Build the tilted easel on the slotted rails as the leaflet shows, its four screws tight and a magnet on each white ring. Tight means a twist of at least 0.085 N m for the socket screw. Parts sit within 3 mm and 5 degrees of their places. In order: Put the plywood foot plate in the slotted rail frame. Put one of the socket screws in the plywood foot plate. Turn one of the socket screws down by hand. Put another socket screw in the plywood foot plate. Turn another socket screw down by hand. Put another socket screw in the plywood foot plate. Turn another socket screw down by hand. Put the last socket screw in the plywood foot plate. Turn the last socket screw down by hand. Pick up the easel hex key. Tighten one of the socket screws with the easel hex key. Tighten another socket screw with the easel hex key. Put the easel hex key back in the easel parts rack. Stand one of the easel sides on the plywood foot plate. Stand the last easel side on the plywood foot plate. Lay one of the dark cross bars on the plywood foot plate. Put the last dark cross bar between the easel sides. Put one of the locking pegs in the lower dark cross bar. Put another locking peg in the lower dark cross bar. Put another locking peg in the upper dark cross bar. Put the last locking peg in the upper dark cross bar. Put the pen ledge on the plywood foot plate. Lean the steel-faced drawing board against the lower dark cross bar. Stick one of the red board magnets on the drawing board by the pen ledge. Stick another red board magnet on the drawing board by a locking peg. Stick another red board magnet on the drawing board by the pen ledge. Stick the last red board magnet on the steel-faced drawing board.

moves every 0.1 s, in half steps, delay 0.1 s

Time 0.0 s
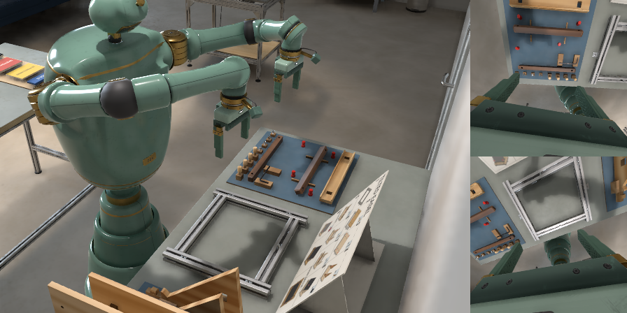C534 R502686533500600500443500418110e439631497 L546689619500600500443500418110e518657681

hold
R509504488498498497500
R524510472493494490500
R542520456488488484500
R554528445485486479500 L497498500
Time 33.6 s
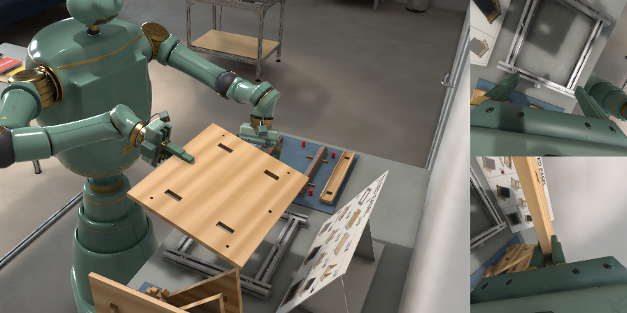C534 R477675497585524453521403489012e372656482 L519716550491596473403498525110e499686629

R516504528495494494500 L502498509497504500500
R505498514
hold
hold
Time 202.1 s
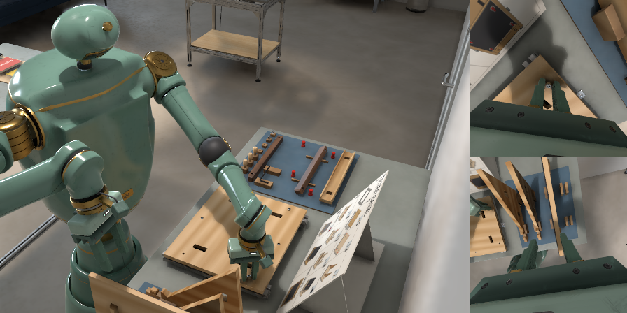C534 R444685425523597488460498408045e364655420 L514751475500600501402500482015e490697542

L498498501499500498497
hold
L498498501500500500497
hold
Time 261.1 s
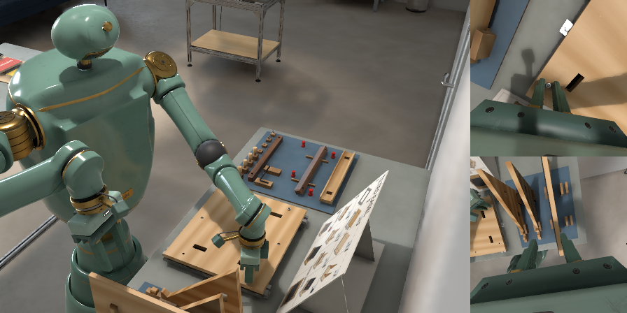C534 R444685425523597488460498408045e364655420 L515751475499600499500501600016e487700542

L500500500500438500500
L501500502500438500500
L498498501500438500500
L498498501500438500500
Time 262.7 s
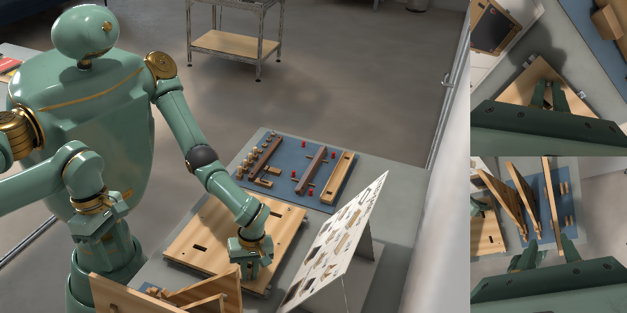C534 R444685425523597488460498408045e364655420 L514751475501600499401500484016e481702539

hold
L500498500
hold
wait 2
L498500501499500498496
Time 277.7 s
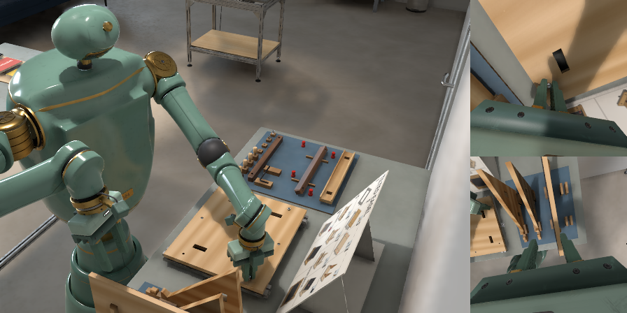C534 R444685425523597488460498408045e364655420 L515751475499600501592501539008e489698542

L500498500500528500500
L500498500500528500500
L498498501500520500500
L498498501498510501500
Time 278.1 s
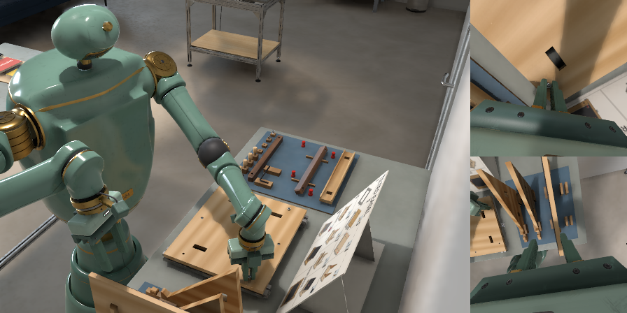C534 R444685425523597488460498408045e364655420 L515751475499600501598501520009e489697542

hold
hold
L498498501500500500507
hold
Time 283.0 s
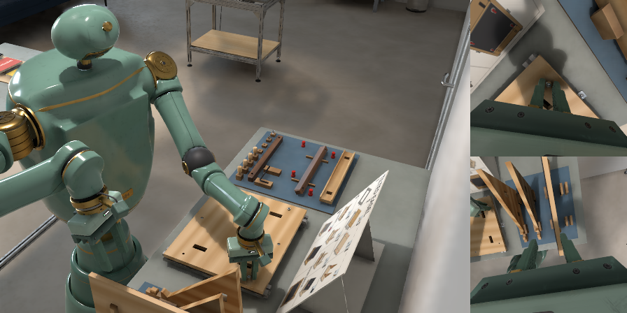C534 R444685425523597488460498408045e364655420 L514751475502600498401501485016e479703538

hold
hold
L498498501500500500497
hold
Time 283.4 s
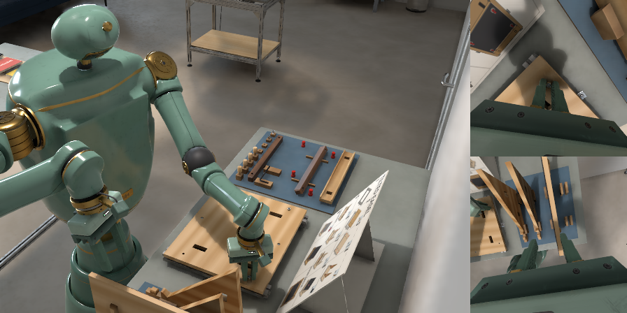C534 R444685425523597488460498408045e364655420 L514751475502600498401501484009e479703538

L498498501500500500497
hold
hold
hold
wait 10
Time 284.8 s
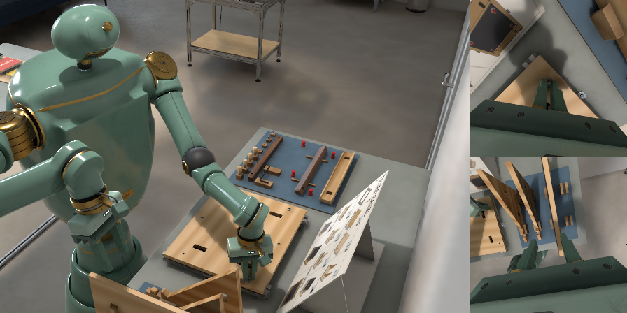C534 R444685425523597488460498408045e364655420 L514751475502600498401501484009e479703538

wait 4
L498498501500518500500
L498498501500550500500
L500498500500572500500
L500498500500568500500
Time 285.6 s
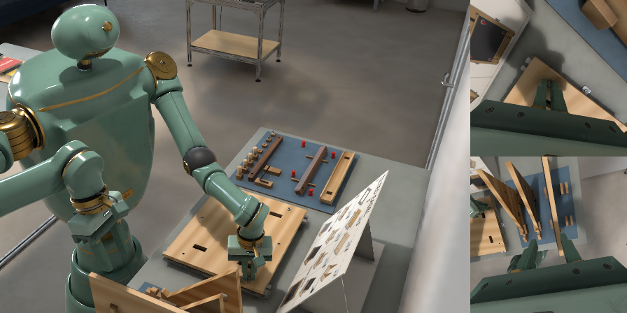C534 R444685425523597488460498408045e364655420 L514751475501600498400501508009e479703539

L498498501500550500506
L498498501500534500500
L498498501500526500500
L498498501500526500500
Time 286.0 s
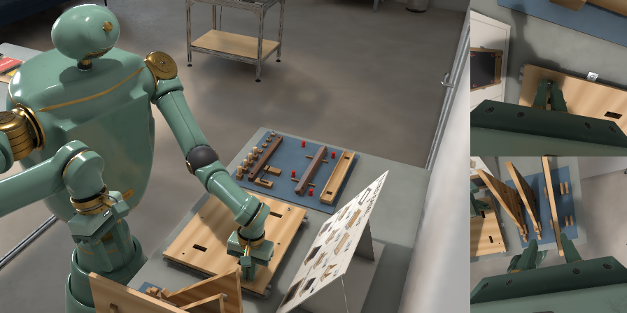C534 R445685425523597488460498408045e364655420 L515751475500600498408501539009e481703540

L498498501500526500500
L500498500500526500500
L500498500500526500500
L498498501500528500500
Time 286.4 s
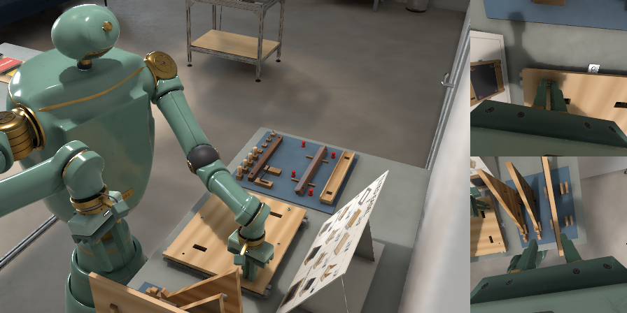C534 R444685425523597488460498408045e364655420 L515751475500600498418501558009e482702540

L498498501500540500506
L500500500500560500500
L500500500500574500500
L500500500499580498500
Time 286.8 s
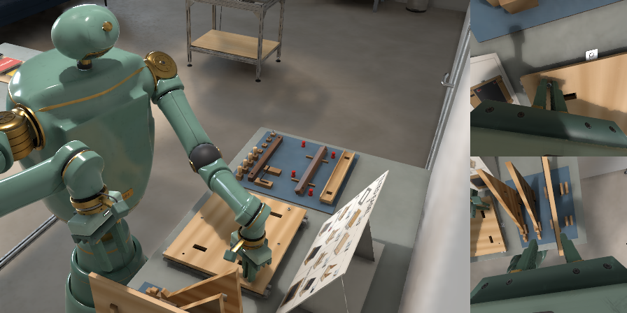C534 R444685425523597488460498408045e364655420 L515751475499600498444501583009e483702540

L500500500499582498500
L501498502500580500500
L501498502500580500500
L500498500500582500500
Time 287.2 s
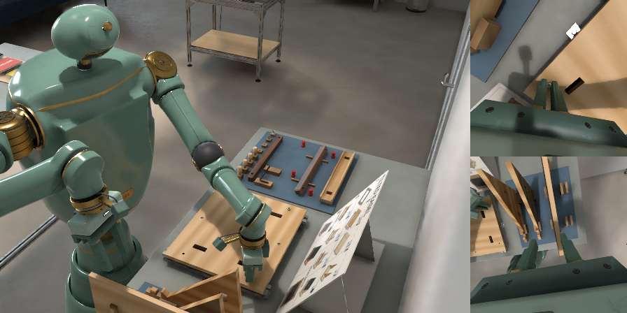C534 R444685425523597488460498408045e364655420 L515751475498600499500501600009e485700541

L498498501500580500500
L498498501500582500500
L500498500499582498500
L500498500499582498500
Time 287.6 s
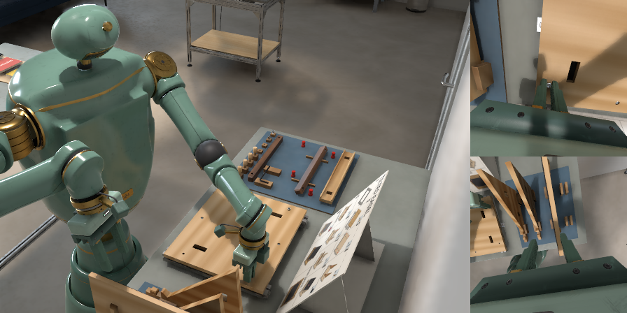C534 R444685425523597488460498408045e364655420 L515751475498600500557501582010e487699541

L498498501500568500500
L498498501500548500500
L500498500500532500500
L500498500500526500500
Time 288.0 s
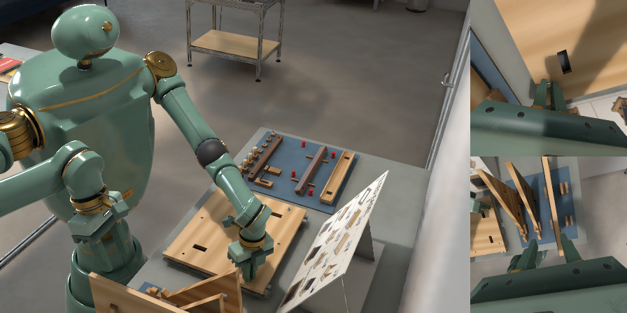C534 R444685425523597488460498408045e364655420 L515751475499600500585501552009e488698542

L500498500500526500500
L498498501500528500500
L498498501500528500500
L498498501500526500500
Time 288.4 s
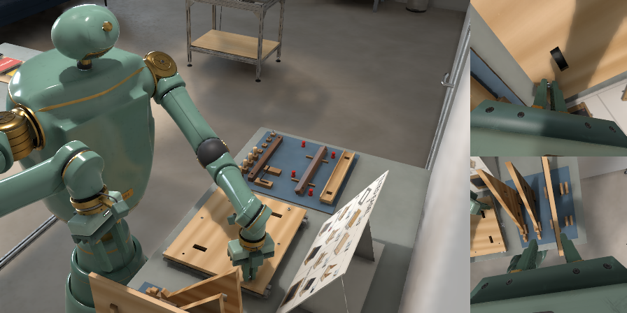C534 R444685425523597488460498408045e364655420 L515751474499600501595501532009e488698542

L500498500500526500500
L500498500500520500500
L500498500500510500500
hold
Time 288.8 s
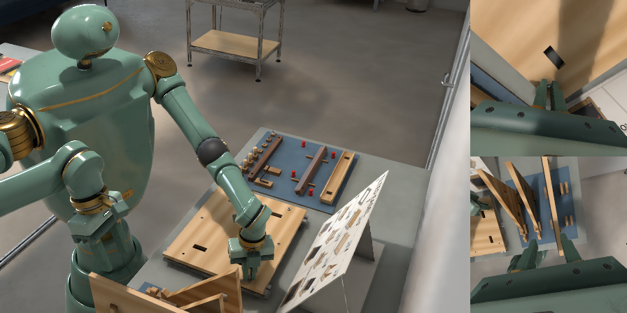C534 R444685425523597488460498408045e364655420 L515751474499600501599501516009e489697542

hold
L500498500500500500514
L500498500500500500507
hold
L498500501
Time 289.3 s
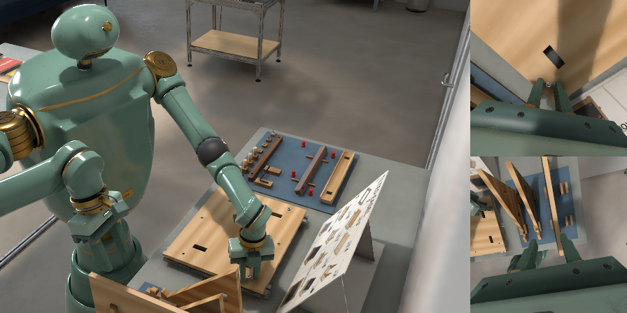C534 R444685425523597488460498408045e364655420 L515751474499600501599501516018e489697541

hold
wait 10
L500500500499500498500
hold
hold
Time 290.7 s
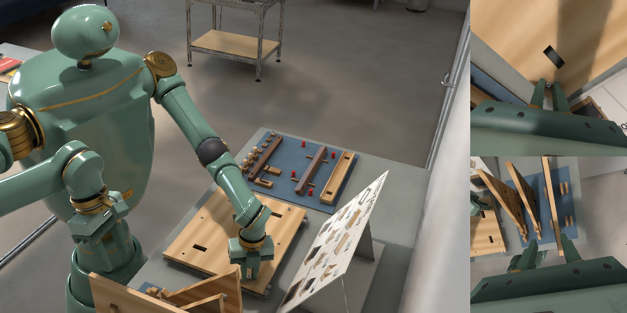C534 R444685425523597488460498408045e364655420 L515751474499600501599501516016e489697542

L500498500497500500500
hold
hold
hold
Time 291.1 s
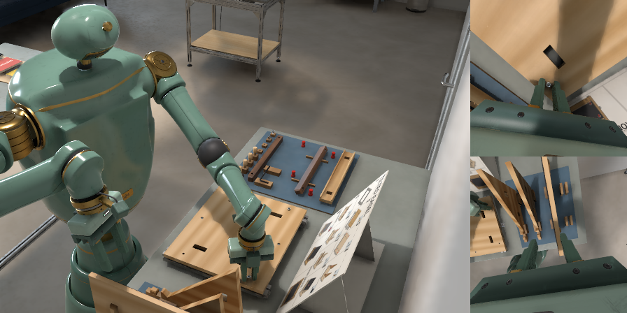C534 R444685425523597488460498408045e364655420 L515751474499600500599501516016e489698542

L498498501500486500500
L500498503500462500500
L500498503500444500500
L498500501500438500500
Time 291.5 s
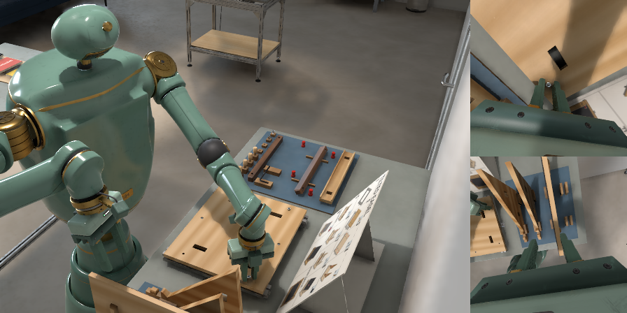C534 R444685425523597488460498408045e364655420 L515751474499600500594501533016e489698542

L497500500500436500500
L498500501500438500500
L498498501500438500500
L498498501500438500500
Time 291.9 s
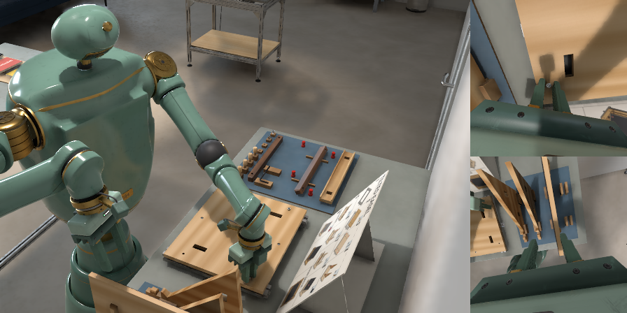C534 R444685425523597488460498408045e364655420 L515751475499600499573501568016e488699542

L500498500500436500500
L500500500500436500500
L498500501501438502500
L498500501501438502500
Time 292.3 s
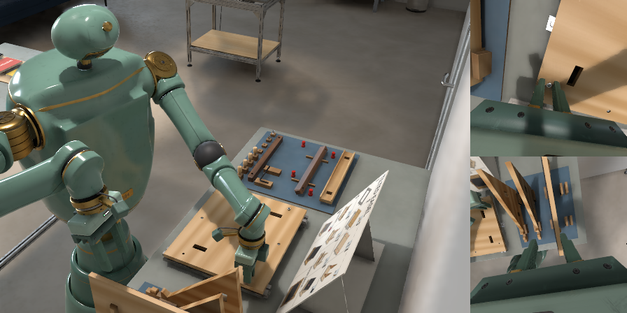C534 R444685425523597488460498408045e364655420 L515751475500600499529501596016e486700542

L498498501500438500500
L501498502500438500500
L501500502500438500500
L501500502500438500500
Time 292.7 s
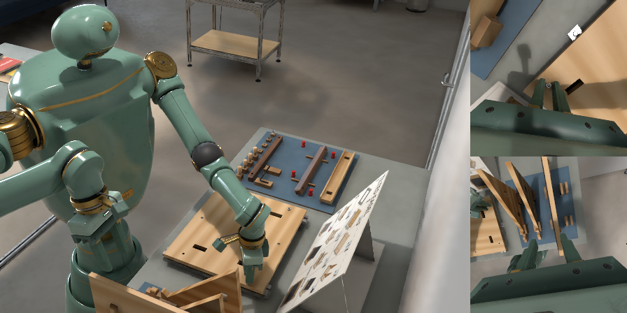C534 R444685425523597488460498408045e364655420 L515751475499600499483501599016e485701541

L498498501500438500500
L498498501500438500500
L497500500500438500500
L498500501500438500500
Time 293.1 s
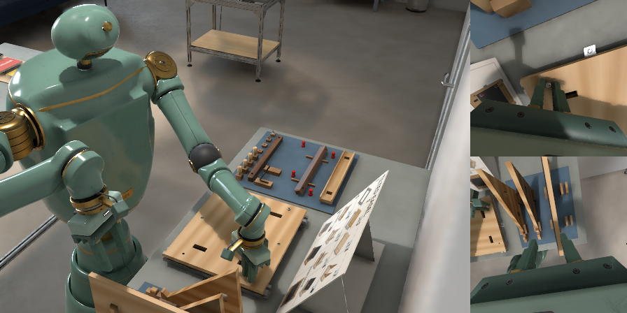C534 R444685425523597488460498408045e364655420 L515751475500600499441501580016e483701540

L500500500500438500500
L500498500500436500500
L500498500501438502500
L498498501501438502500
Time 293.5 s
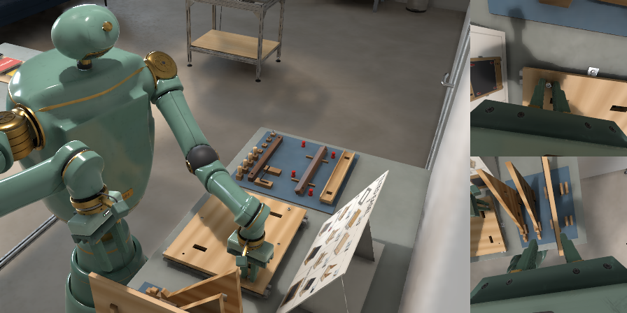C534 R444685425523597488460498408045e364655420 L514751475500600499411501545016e481702539

L498498501500438500500
L500500500500438500500
L501500502500438500500
L501498502500452500500
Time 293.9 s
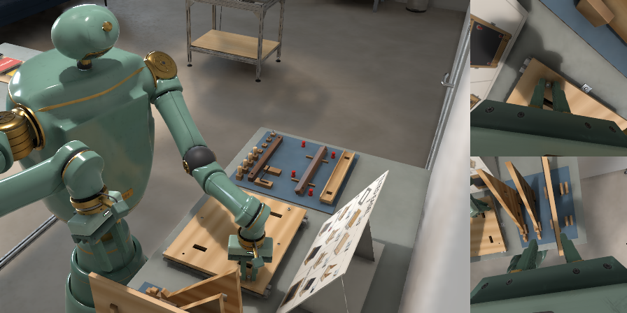C534 R444685425523597488460498408045e364655420 L514751475500600499400500500016e479702538

L498498501500476500500
hold
hold
hold
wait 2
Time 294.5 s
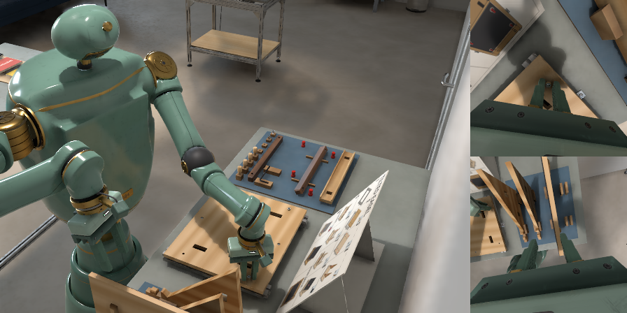C534 R444685425523597488460498408045e364655420 L514751475500600499401500484016e478702537

hold
L500500500500500500496
hold
L500498500500500500497
hold
L498498501500500500497
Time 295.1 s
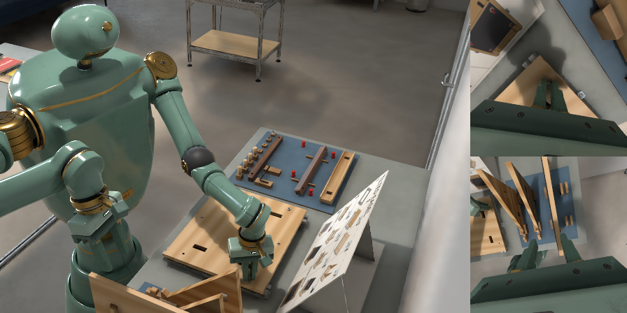C534 R444685425523597488460498408045e364655420 L514751475500600499401500484009e478702537

hold
hold
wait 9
L500498500
hold
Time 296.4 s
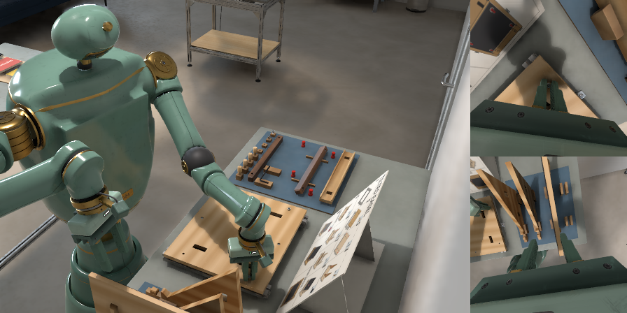C534 R444685425523597488460498408045e364655420 L514751475500600499401500484009e478702537

hold
hold
L500498500499518498500
L500498500499550498500
L500498500500572500500
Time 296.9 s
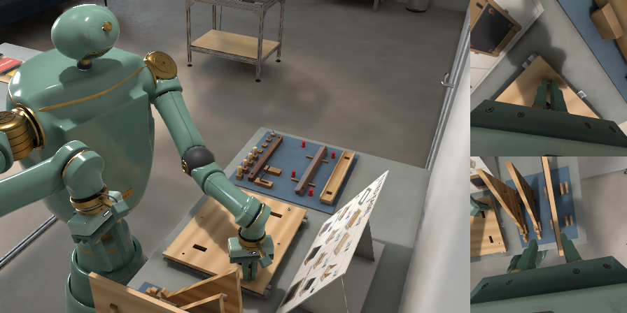C534 R444685425523597488460498408045e364655420 L514751475500600499401500489009e478702537

L498498501500580500500
L500498503500582500500
L500498503499582498500
L500498500499582498500
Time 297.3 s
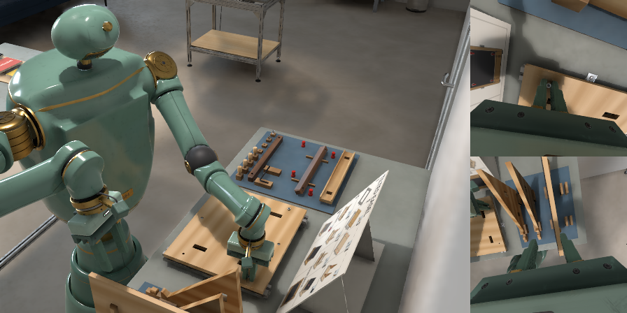C534 R444685425523597488460498408045e364655420 L514751475499600499410500543009e481702539

L500498500500580500500
L498498501502580499500
L498498501499582498500
L498498501499582498500
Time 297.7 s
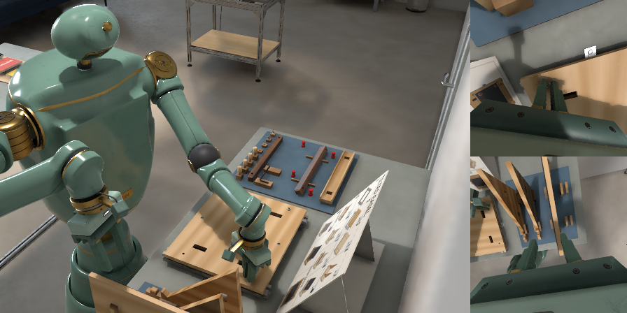C534 R444685425523597488460498408045e364655420 L515751475499600499450500586009e483701540

L501498502500582500500
L500498500500580500500
L500498500500580500500
L498498501499580498500
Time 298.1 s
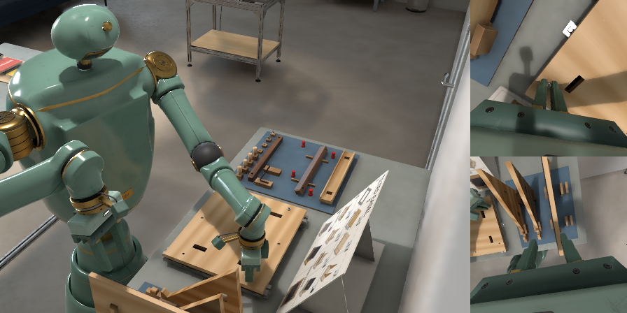C534 R444685425523597488460498408045e364655420 L515751475499600499508501600009e485700541

L498500501499582498500
L498500501500582500500
L500500500500580500500
L500500500500570500500
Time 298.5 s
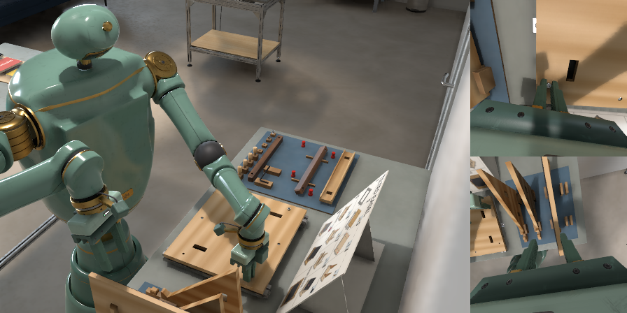C534 R444685425523597488460498408045e364655420 L515751475500600499556501583009e487700542

L500498500500548500500
L500498500500532500500
L498498501500528500500
L498498501500526500500
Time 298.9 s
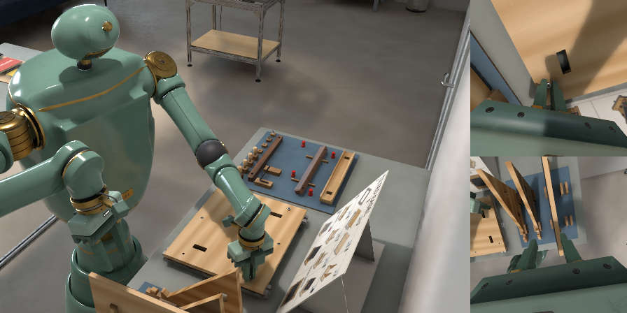C534 R444685425523597488460498408045e364655420 L515751475499600500588500548009e488699542

L498498501500526500500
L500498500500526500500
L500498500500528500500
L500498500499528498500
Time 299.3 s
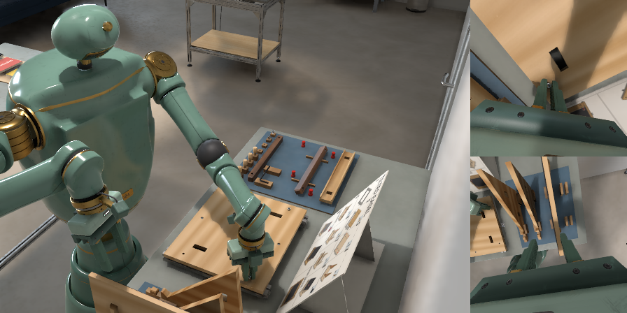C534 R444685425523597488460498408045e364655420 L515751475499600500595500530009e488699542

L498498501499520498500
L498498501500510500500
hold
hold
